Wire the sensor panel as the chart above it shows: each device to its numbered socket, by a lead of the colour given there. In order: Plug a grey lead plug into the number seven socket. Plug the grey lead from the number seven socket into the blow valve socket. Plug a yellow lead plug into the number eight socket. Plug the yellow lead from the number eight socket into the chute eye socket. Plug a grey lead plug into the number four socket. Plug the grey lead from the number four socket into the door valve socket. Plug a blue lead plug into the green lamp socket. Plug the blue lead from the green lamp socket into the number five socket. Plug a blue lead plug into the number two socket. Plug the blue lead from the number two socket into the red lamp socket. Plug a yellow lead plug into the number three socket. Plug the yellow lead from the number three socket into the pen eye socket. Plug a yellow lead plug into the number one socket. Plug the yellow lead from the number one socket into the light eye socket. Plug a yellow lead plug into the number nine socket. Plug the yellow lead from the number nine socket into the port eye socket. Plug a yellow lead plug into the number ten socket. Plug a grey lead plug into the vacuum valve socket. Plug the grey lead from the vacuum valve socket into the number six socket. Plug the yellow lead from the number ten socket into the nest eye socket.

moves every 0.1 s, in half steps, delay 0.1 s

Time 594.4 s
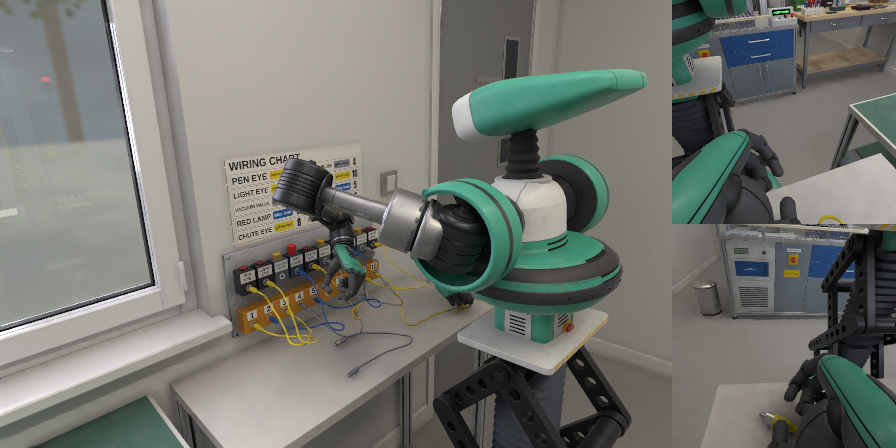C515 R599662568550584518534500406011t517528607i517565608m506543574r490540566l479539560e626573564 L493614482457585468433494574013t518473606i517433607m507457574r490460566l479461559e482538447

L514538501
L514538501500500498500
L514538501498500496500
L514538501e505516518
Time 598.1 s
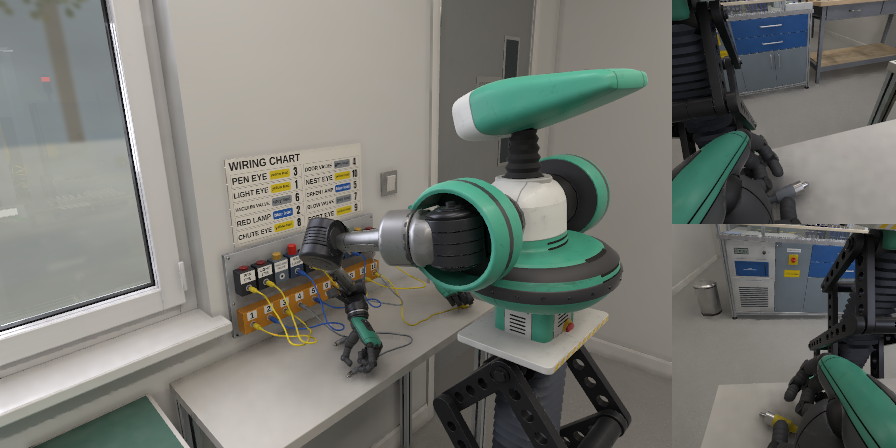C515 R599662568550584518534500406011t517528607i517565608m506543574r490540566l479539560e626573564 L504666484463585463429500570013t518473606i517433607m507457574r490460566l479461559e490572464

L500510500
L500508500
L500508500
L500508500e500516494
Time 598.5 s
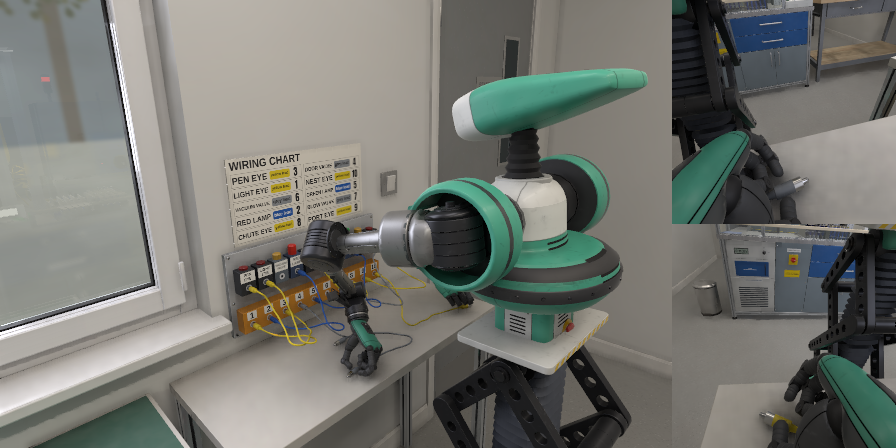C515 R599662568550584518534500406011t517528607i517565608m506543574r490540566l479539560e626573564 L503668484463585463429500570013t518473606i517433607m507457574r490460566l479461559e490573464

L500508498e499520490
L500506498e498514492
L500500500i500500501e500498502
hold
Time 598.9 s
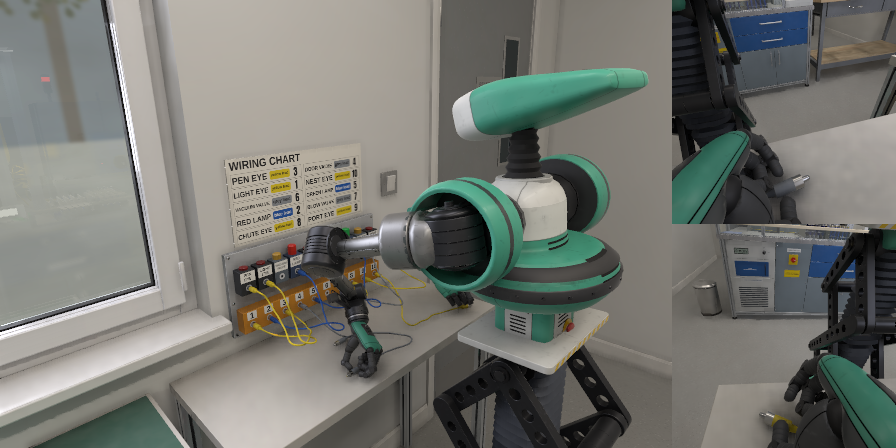C515 R600662568550585518534500406011t517528607i517565608m506543574r490540566l479539560e626573564 L504669484463585463429499570013t518473606i517434607m507457574r490460566l479461559e490576462

hold
hold
L498500498r499500501
hold
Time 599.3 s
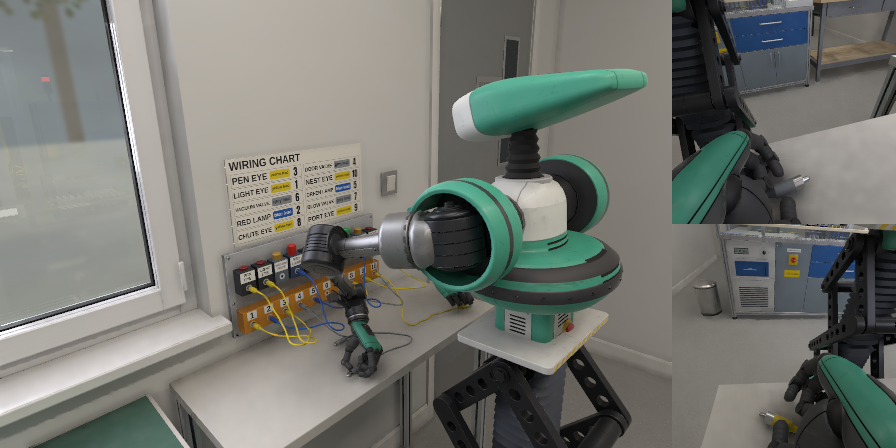C515 R600662568550585518534500406011t517528607i517565608m506543574r490540566l479539560e626573564 L504669484463585463429500571013t518473606i518434608m507457574r490460566l479461559e490575463

hold
hold
hold
Lt500499500i500501500r501500500
